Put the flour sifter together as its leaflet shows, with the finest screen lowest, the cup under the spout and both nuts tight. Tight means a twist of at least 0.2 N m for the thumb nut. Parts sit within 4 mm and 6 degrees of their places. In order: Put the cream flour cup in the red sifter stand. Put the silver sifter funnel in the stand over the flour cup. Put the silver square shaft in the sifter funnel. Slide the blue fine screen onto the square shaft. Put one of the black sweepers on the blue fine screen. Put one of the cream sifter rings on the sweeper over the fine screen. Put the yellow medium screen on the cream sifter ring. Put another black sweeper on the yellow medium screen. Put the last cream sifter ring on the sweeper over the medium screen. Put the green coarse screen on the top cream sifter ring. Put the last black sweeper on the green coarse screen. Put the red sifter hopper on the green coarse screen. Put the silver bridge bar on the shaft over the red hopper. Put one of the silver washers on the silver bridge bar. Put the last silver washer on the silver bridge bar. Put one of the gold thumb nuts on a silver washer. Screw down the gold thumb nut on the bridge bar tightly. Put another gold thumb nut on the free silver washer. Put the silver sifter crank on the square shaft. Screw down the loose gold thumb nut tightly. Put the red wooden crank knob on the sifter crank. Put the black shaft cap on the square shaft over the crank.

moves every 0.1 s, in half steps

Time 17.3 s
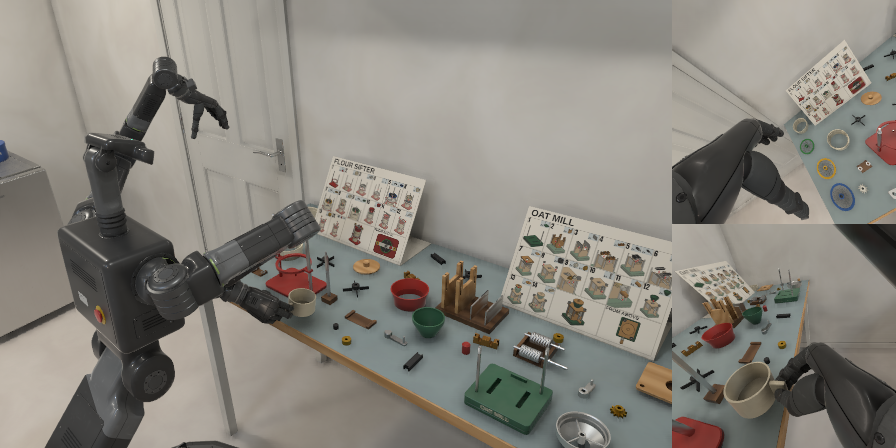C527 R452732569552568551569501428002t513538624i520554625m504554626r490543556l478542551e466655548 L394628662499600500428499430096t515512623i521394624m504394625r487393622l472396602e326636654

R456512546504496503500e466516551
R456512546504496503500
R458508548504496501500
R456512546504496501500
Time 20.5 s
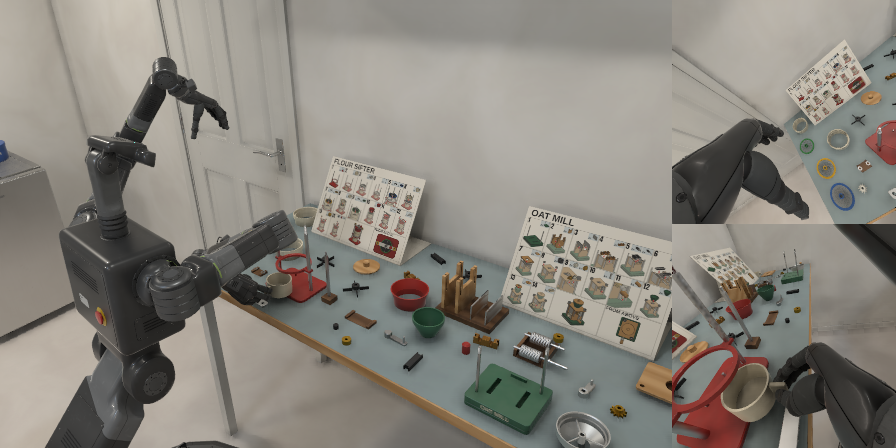C527 R434738600553567552565508424002t512538624i523553625m505555626r490543556l478542551e450669567 L394628662499600499429499430096t515512623i521394624m504394625r487393622l472396602e326637654

R518498517502516500500
R517498519502516500500
R519500519500514500500
R519500521500512500500t509532484i497486493m499480488
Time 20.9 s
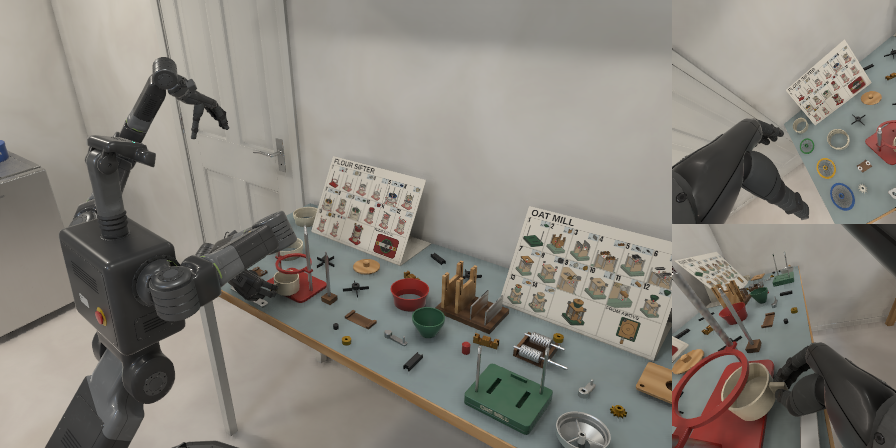C527 R438738605558567546556508418002t512538624i523553625m505555626r490543556l478542551e450670567 L394628662499600499429499430096t515512623i521394624m504394625r487393622l472396602e326637654

R517500521500510500500e500510502
R515500519502508500500
R516500517
R512498512500504500500e500506498
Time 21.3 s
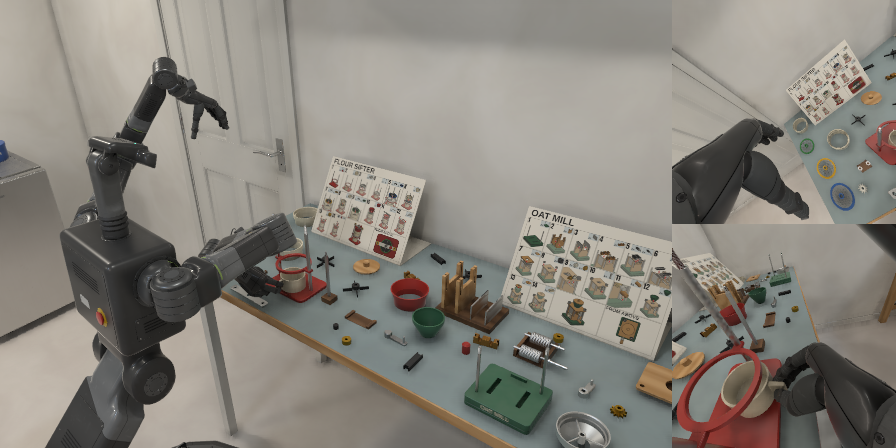C527 R441738609560567543552508415002t514537624i525553625m507555625r490543556l478542551e449671568 L394628662499600499429499430096t515512623i521394624m504394625r487393622l472396602e327637654

R507498507
R504498503
hold
hold
hold
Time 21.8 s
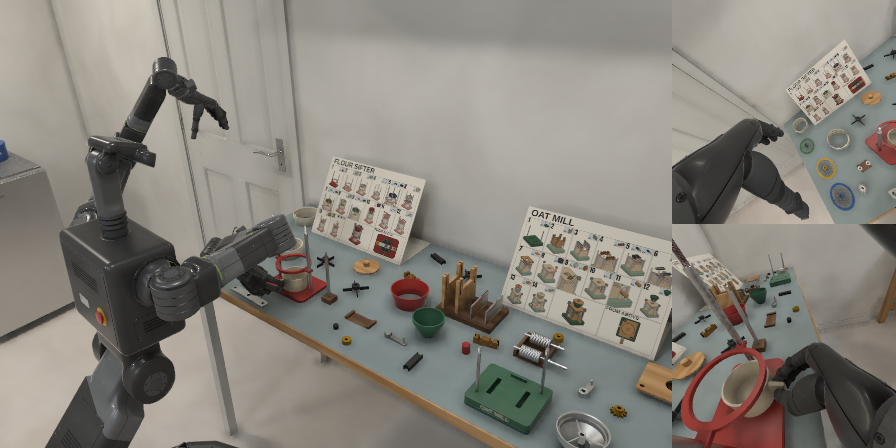C527 R442738610561567542551508414002t514537624i525553625m507555625r490543556l478542551e449672567 L394628662499600499429499430096t515512623i521394624m504394625r487393622l472396602e327637654

R500498498502498500500
R500498498500496500500
R503500496500494498500e505506497
R500500498500490498500t508533484
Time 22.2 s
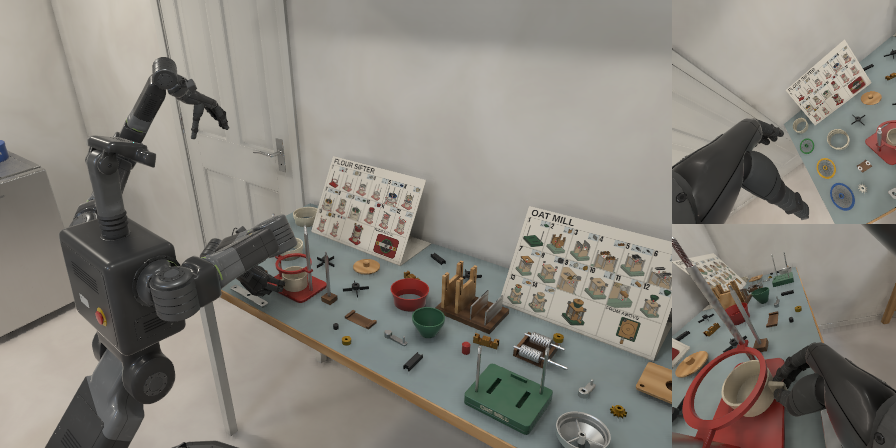C527 R442739610560567544554507416002t515537624i525553625m507554625r490543556l478542551e450672567 L394628662499600499429499430096t515512623i521394624m504394625r487393622l472396602e327637654

R500500498498488498500
R500498498499486496500e505504497
R501500496499486496500
R503500496498488498500e507506493
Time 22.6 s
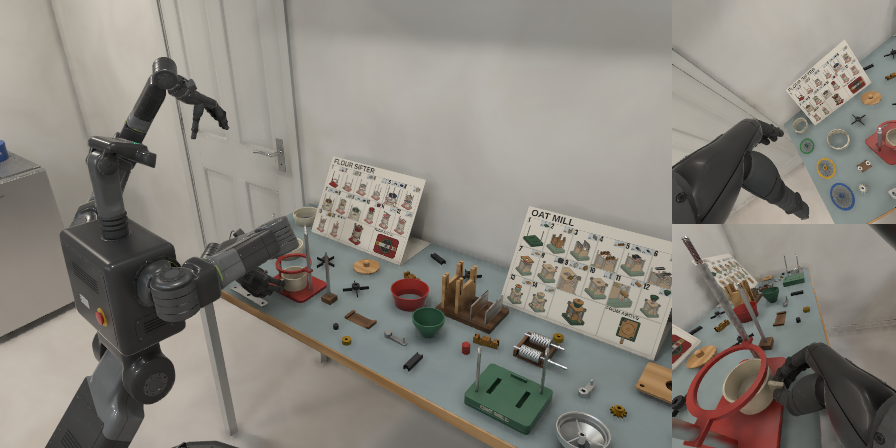C527 R442739610557566549562505422002t516537624i525553625m507554625r490543556l478542551e451673566 L394628662499600499429499430096t515512623i521394624m504394625r487393622l472396602e327637654

R506498501498490498500
R506500503500492498500e505508495
R505502505500494498500
R505502505e505510497
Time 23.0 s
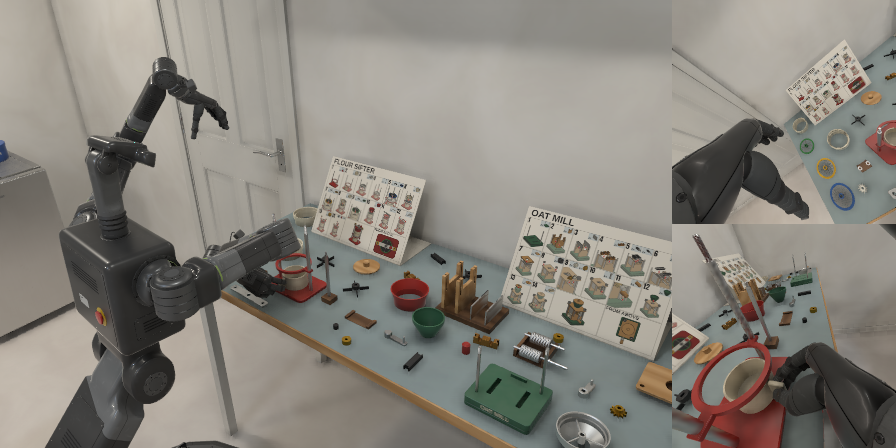C527 R443739612555565552566503425002t516537624i525553625m507554625r490543556l478542551e452674565 L394628662499600499429499430096t515512623i521394624m504394625r487393622l472396602e326637654

R506500503
R504500501
Rt507534483
R504500501
hold
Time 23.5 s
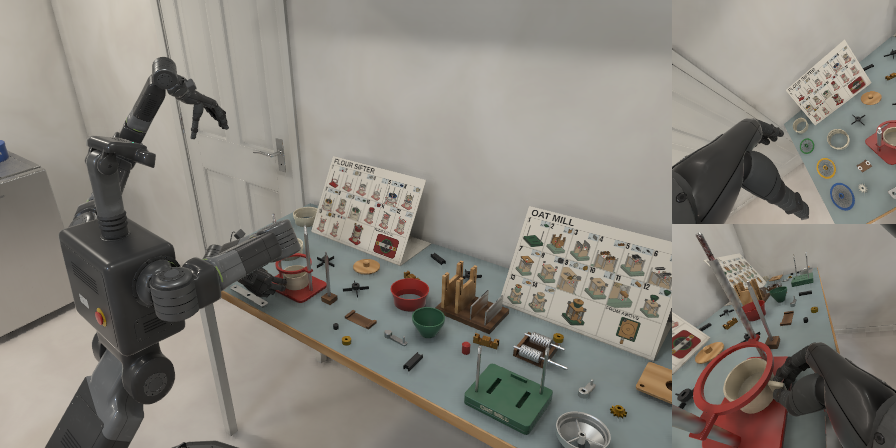C527 R443739612555565552566503425002t515537624i525553625m507553625r490543556l478542551e452675565 L394628662499600499429499430096t515512623i521394624m504394625r487393622l472396602e327637654

hold
hold
R504498499502498500500
R505498497502496500500e507504493
R505496497500496500500
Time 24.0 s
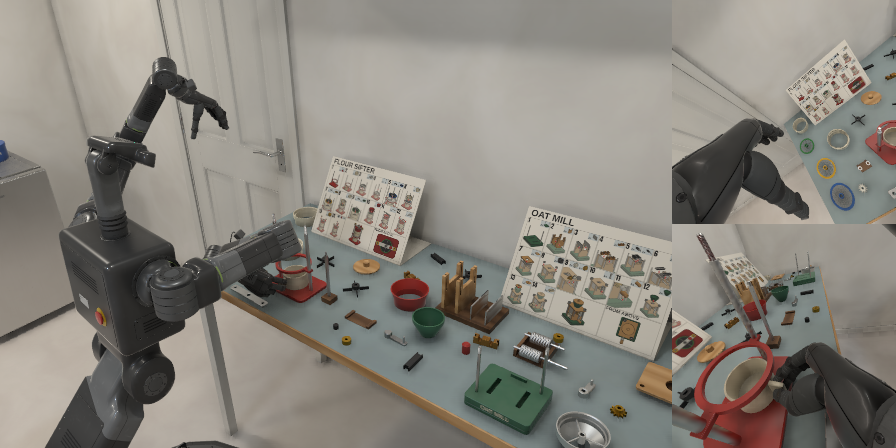C527 R444739612554565553568504426002t515537624i525553625m507553625r490543556l478542551e453675565 L394628662499600499429499430096t515512623i521394624m504394625r487393622l472396602e327637654

R505496497500494500500
R505494497500494500500
R505496497500494500500
R506498499e500486500
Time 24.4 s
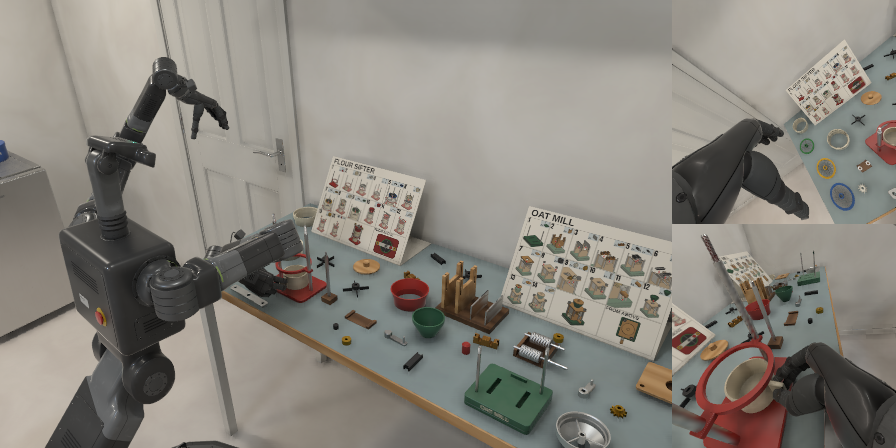C527 R444739612552565555571503429002t516536624i525553625m507553625r490543556l478542551e454674564 L394628662499600499429499430096t515512623i521394624m504394625r487393622l472396602e327637654

R506500501502498500500
R506500503
R506502501500502500500t508535483i495485494m498483490
R506502501e502514498
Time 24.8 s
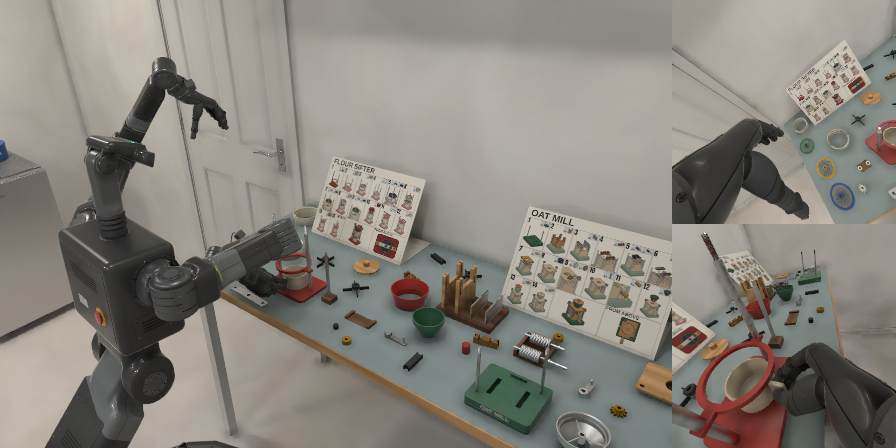C527 R444739612552565555571503429002t515536624i523553625m506553625r490543556l478542551e454673564 L394628662499600499429499430096t515512623i521394624m504394625r487393622l472396602e326637654

hold
R508502501502502500500
Rt509535482i498485493m500484491
R506502499
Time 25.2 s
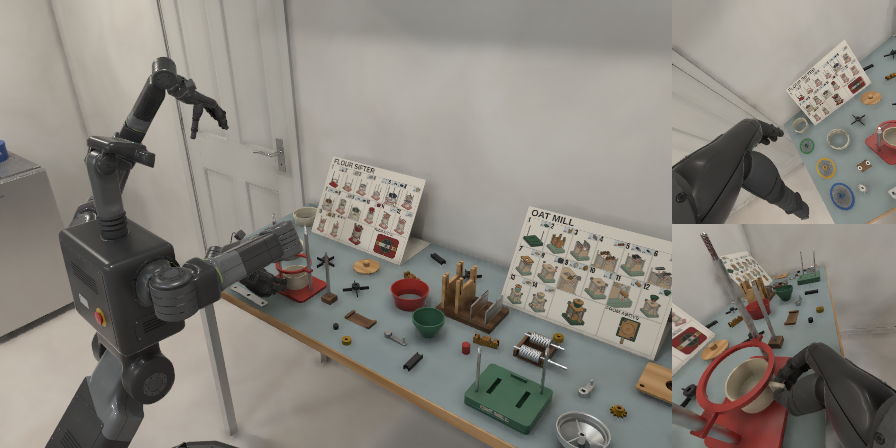C527 R444739612552565555570504429002t515536624i524553625m505553624r490543556l478542551e454675564 L394628662499600500429499430096t515512623i521394624m504394625r487393622l472396602e327637654

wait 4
R508500501500500500500
hold
R510500504500498500500e497486504
R512500504
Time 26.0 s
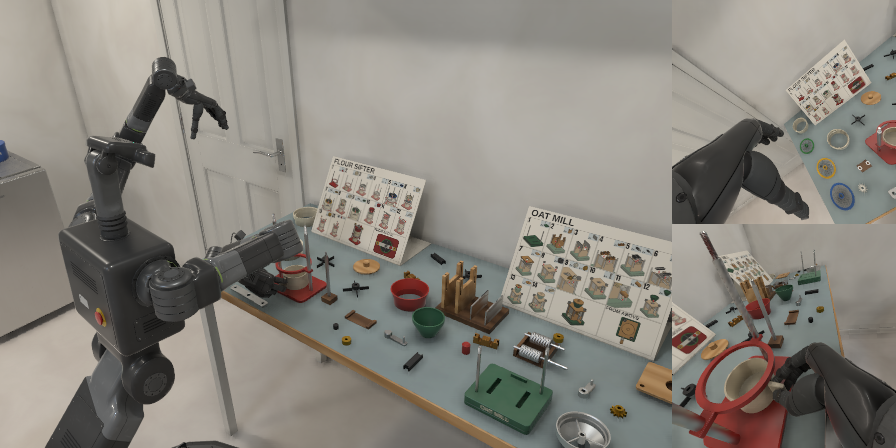C527 R444739612552565555571504430002t515536625i525552625m505552624r490543556l478542551e454674564 L394628662499600500429499430096t515512623i521394624m504394625r487393622l472396602e327637654

R511500506500498500500
R511500506500498500500m500486492
hold
hold
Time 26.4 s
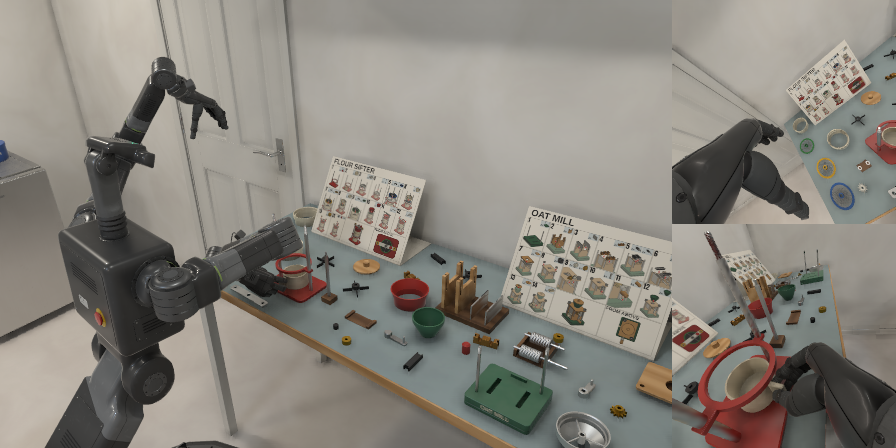C527 R444739613551565556572503431002t515535625i525552625m504552624r490543556l478542551e454673564 L393628662499600500429499430096t515512623i521394624m504394625r487393622l472396602e327637654

R512502504
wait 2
Rt504520493i497493497m501493497
Rt500501500i500499500m500499500
Rt500499500i500501500m500501500
R512500502500500500500t501499500i501502500m499502500
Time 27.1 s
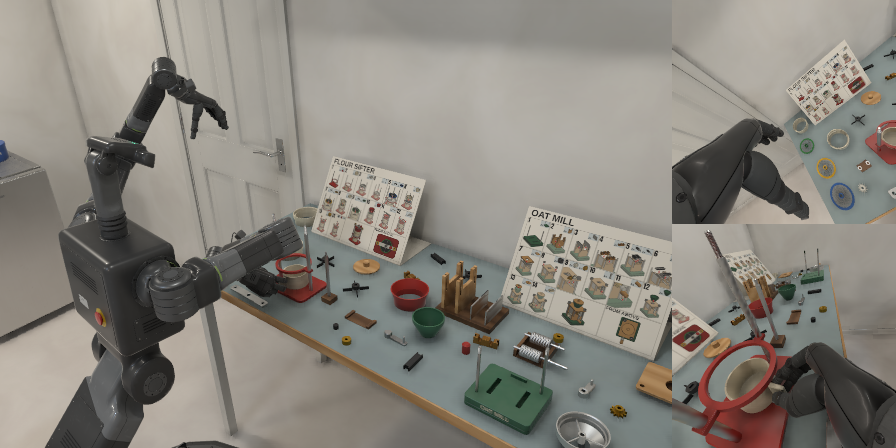C527 R444739613551565556572504431005t514531625i524550624m504551624r490543556l478542551e454673564 L394628662499600500429499430096t515512623i521394624m504394625r487393622l472396602e327637654

R510500502t501501499i501505500m499504500
Rt501501499i501506501m499504500
Rt501497499i503516502m500510501r500499504l500500502
Rt501491499i502523502m501515501l500499503
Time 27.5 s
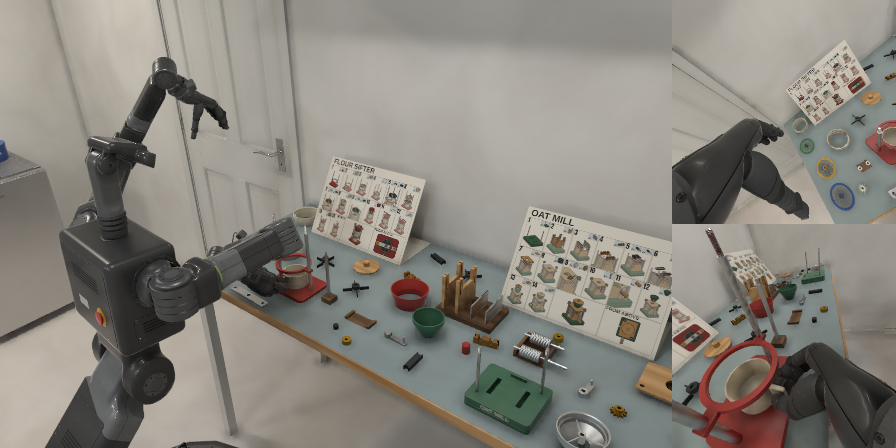C527 R445739613550566556572504431011t515528625i524552623m503557624r490543556l478542551e454672564 L394628662499600499429499430096t515512623i521394624m504394625r487393622l472396602e327637654

Rt500491499i502526502m502513501r500498507l501498506
Rt500495499i498515501m502508500
Rt499500500i498501501m502503500r500500504l500500503
Rt500502500i498495500r500500502l500500502
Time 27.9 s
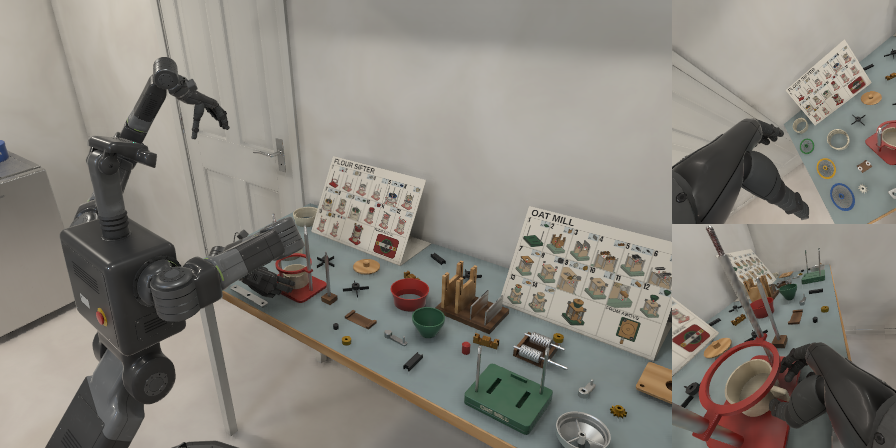C527 R446739613551566556572503431037t515521624i524576625m506570625r490541563l479540557e454672564 L394628662499600499429499430096t515512623i521394624m504394625r487393622l472396602e327637654

Rr500500502l500500502
Ri500497500
Rr500500502
Rr500499501l500499501
hold
R499498496
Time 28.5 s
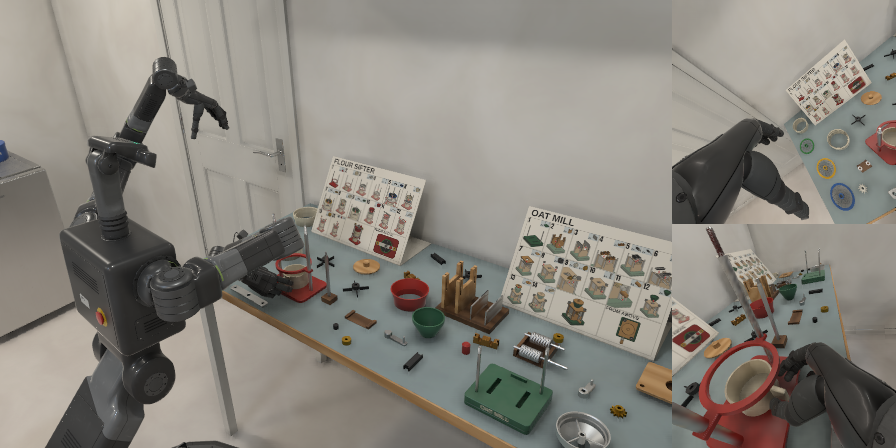C527 R446739613551565556572503431033t515523624i524570625m506570625r490540566l479539560e454672564 L394628662499600499429499430096t515512623i521394624m504394625r487393622l472396602e327637654

R492494489
R481488481
R472480469500498500500
R470472461498496500500e498474502
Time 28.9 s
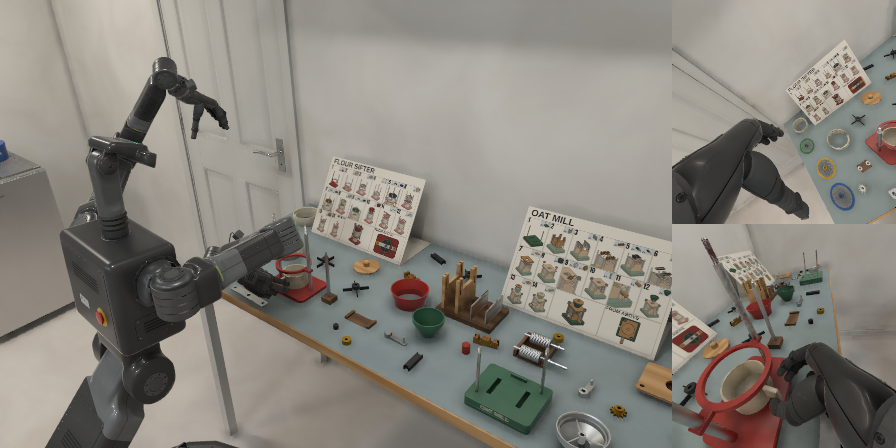C527 R442737610550566556572503431033t515523624i524570625m506570625r490540566l479539560e454672564 L394628662499600499429499430096t515512623i521394624m504394625r487393622l472396602e327637654

R483458455493488503500e503434494
R501446454487480506500e511398480
R513440454483476507500e520390461
R519436454480472509500
